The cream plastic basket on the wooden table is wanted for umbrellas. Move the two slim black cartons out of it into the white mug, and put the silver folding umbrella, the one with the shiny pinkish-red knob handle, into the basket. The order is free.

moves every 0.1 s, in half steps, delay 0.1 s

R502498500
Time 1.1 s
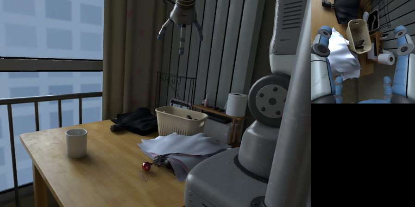C513 R522486455504574568600495501126t500427623i572500623m500572623r428500623e566449365

Ri502500499r498500499
Ri509500496r491500496
Ri512500494r488500494
Ri520500488r480500488
hold
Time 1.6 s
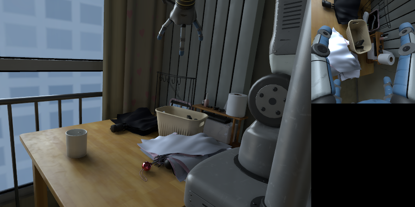C513 R522486455504574568600495501126t500427623i581500619m500572623r419500619e565449365

Ri512500491r488500491
hold
hold
R504500501t500501500m500499500
R507506504498498500500t500512500m500488500
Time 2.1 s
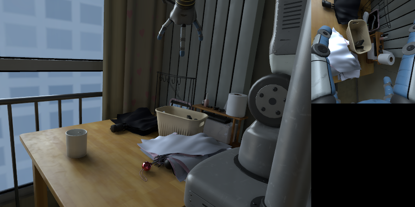C513 R522486455504574568600495501126t500427623i595500610m500572623r405500610e565449365

R512516509496494499500
R522534519495490497500t500511499m500489499
R533552528493486494500t500507499m500490499
R541568538490480492500t500506500m500489500
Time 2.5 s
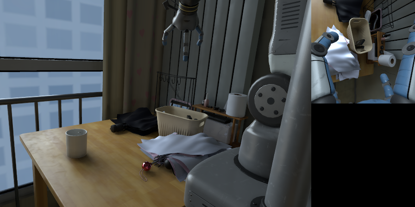C513 R525492458501576566600493506106t500440623i595500610m500559623r405500610e566449365

R546578543488478491500t500506500m500488500
R550582544488476491500t500506500m500488500
R550582544488476491500t500507500m500488500
R550582544488476491500t500507500m500488500
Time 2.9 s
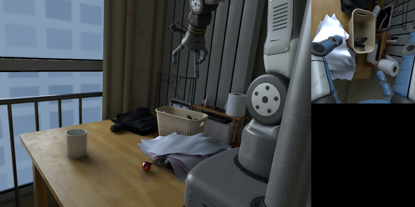C513 R535509466496581558596488524085t500448623i595500610m500546623r405500610e564449370

R548582543488476491500t500508500m500488500
R550582544488476491500t500508500m500488500
R548580543488478491500t500508500m500488500
R548580543490476492500t500512500m500493500
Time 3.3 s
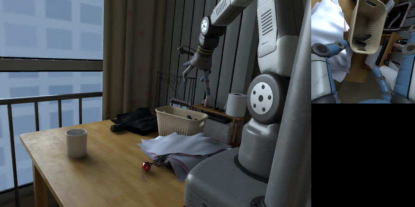C513 R545527476492587549590485541062t500457623i595500610m500533623r405500610e563452384

R548580543490476492500t500512500m500495500
R543570538490480492500t500512500m500496500
R536560532492482492500t500504500m500497499
R526542520495488495500t500509497i500500499m500483494r500500499
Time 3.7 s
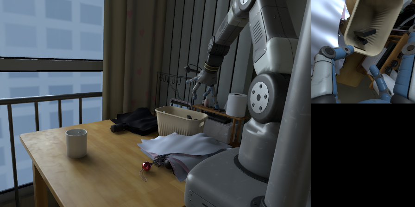C513 R554544485490591540581484556042t500471623i595500610m500526623r405500610e564460400

R516524512497492497500t500504500i502500498m500499500r498500498
R507508504t500510497i501500499m500488495r499500499
Rt500518492i499500500m500479488r501500500
Rt500499501i503500497m500505502r497500497
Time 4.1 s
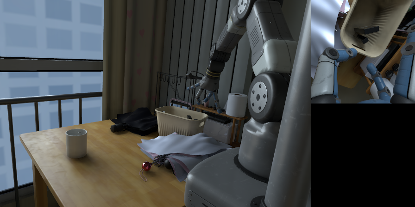C513 R557549487490592537578484561024t500479621i593500611m500516620r407500611e566464406

Rm500512505
Ri506500495r494500495
Rt500496502
R502496498i503500497r497500497
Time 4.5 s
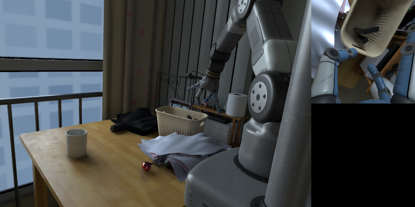C513 R556549487490592537578484560032t500476623i594500611m500522623r406500611e566464405

hold
R502496498
hold
hold
hold
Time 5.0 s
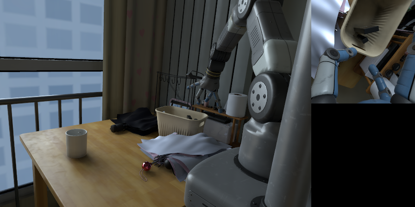C513 R557549487490592537578484560035t500476623i596500609m500524623r404500609e566464405

R501504504
R499514512
R497530524502502498500
R495544534
R496554538
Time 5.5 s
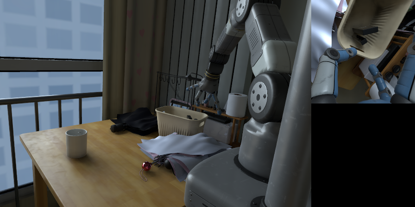C513 R556552490490592538578483560035t500476623i596500608m500524623r404500608e565467409

R496560538502502500500
R496560528
R499556516
R501548506
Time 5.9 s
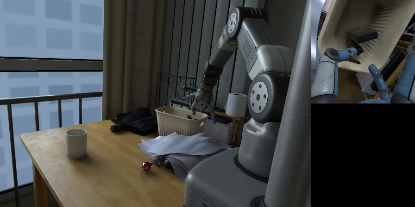C513 R555565498491592538579483559035t500476623i596500608m500524623r404500608e564477418

R500540500
R500530498
R500520498
R502510498
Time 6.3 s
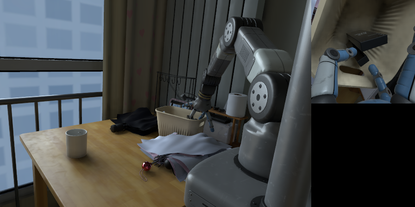C513 R555575499491592539579483559035t500476623i596500608m500524623r404500608e564482421

hold
hold
hold
Rt500505500m500495500
hold
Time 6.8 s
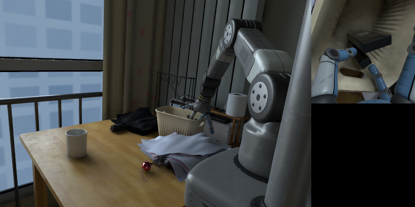C513 R555576499491592539579483559034t500476623i596500608m500524623r404500608e564483422

Rt500505500
Rt500505500m500495500
Rt500505500m500495500
Rt500505500m500495500
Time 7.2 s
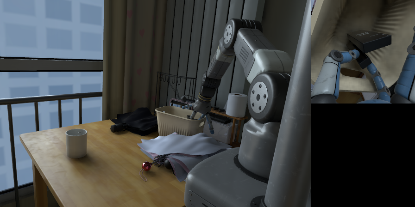C513 R555576499491592539579483559022t500483623i596500608m500518623r404500608e564483422

Rt500505500m500495500
Rt500505500m500495500
Rt500505500m500495500
Rt500505498m500493497
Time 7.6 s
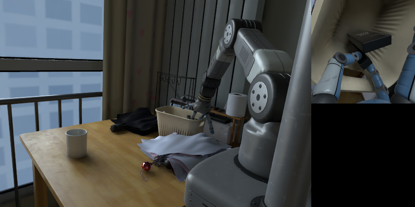C513 R555576499491592539579483559013t500488624i596500608m500514624r404500608e564483422

Rt500514491i497500503m500478486r503500503
Rt500523483i495500504m500467473r505500504
R500492498t500525480i495500504m500465469r505500504
R500480498i495500504m500466471r505500504
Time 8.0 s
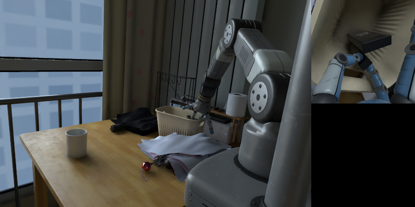C513 R555576499491592539579483559008t500490622i593500611m500511622r407500611e564483422

R500462498t500524482i495500504r505500504
R500442498i494500504r505500504
R500424498i494500504r506500504
R502406498i494500504r506500504
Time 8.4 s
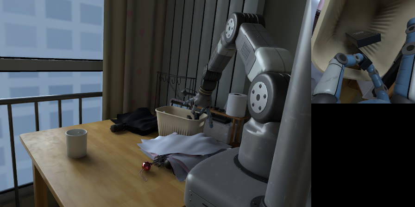C513 R555567499491592539579483559007t500491622i587500616m500511622r412500615e564479419

R502394498i494500503r506500504
R502390498i494500503r506500503
R493394494i495500503r504500502
R476400487502496500500i495500503
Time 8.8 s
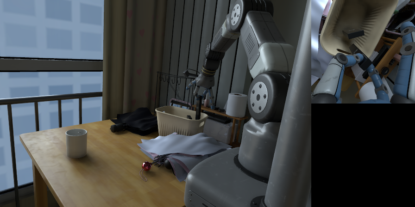C513 R555545499491592539579483559007t500491622i580500620m500511622r420500620e565471413

R450424477502492502500r503500501
R426458465501488504500
R409484458503486507500
R404498454502486509500m500466471r502500501
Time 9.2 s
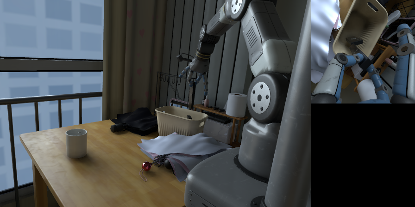C513 R542532493487591539575483564007t500491622i576500622m500511622r423500621e562464406

R404504454502486509500
R405506457501486506500
R405506457501486506500
R403508456503486507500
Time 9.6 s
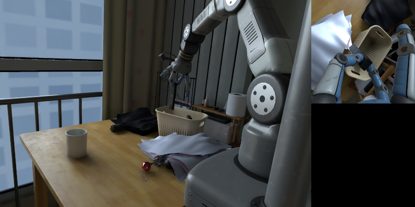C513 R521533484478590539569486571007t500491622i576500622m500511622r424500622e556461400

R405508457503488507500
R404510454501488506500
R406510455501488504500
R405510457503488505500
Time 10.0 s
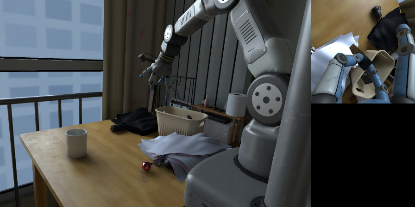C513 R499536474471588538563487577007t500491622i576500622m500511622r425500622e549461397

R405508457503488507500
R406508455501488506500
R407508457501488506500
R405508457503488507500
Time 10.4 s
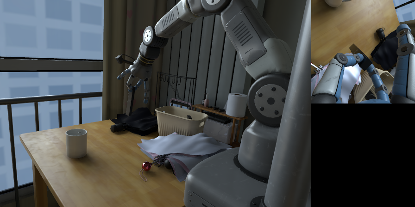C513 R479538465465586537557488582007t500491622i576500622m500511622r425500622e541463395

R403508456503488507500
R405508457503488507500
R412508460501488506500
R422508464501490506500
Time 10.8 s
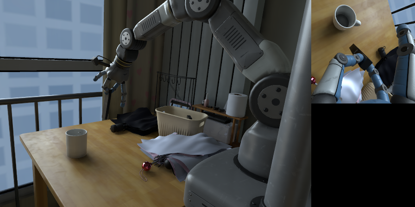C513 R458540455459584535550489586007t500491622i576500622m500511622r425500622e532468394

R441506471501492504500
R463502480501494504500
R482500490
R495496497
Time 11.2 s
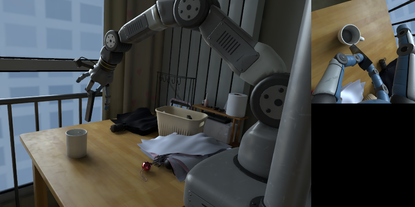C513 R446542450455583533545490588007t500491622i576500622m500511622r425500622e525473393

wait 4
R504498501
hold
R506498501
hold
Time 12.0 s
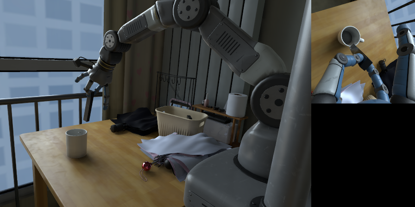C513 R445542450455583533545490589007t500491622i576500622m500511622r425500622e525474393

hold
hold
R493500496502496498500
R482506490503494497500
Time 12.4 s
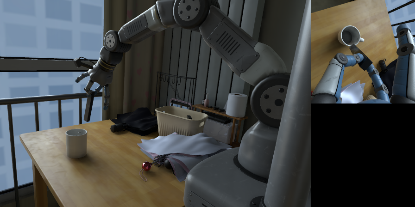C513 R445542450455583533545490589007t500491622i576500622m500511622r425500622e525474393

R467514483503492495500
R456520478506488493500
R455530482506488493500
R464540488503492495500
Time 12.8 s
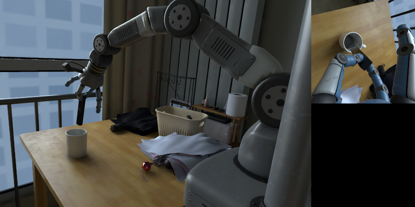C513 R437546446456584532538485591007t500491622i576500622m500511622r425500622e520479393

R478546497503496497500
R489548504502498500500
R495550505
R495554503
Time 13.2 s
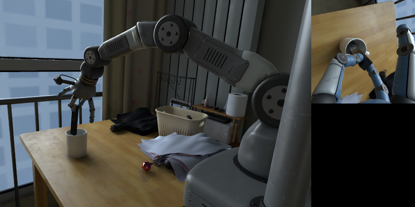C513 R432557446457584532535483592007t500491622i576500622m500511622r425500622e514488394

R493556503
R493556503
R495552503
R495544503
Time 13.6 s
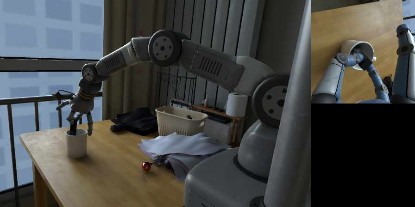C513 R430569447457584532535483592007t500491622i576500622m500511622r425500622e511497395

R497532503
R500520502
R502510500
hold
